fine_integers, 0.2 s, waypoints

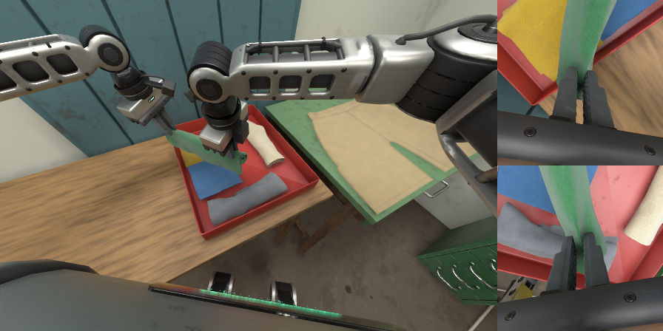R 393 92 967, 20 -1 -98, 93 -31 19, 10. L 456 288 966, 16 -12 -98, -94 30 -19, 8. Base. Head 8 52. Camera 114 10 1277, 61 9 -79, 14 -99 0
39339,9202,96697,24329,17661,2369,952,45567,28774,96603,-18088,24825,-2931,825,0,0,0,1389,9084

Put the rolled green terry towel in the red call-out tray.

39345,9208,96699,24330,17662,2372,642,45576,28769,96597,-18088,24828,-2936,595,0,0,0,1385,9084
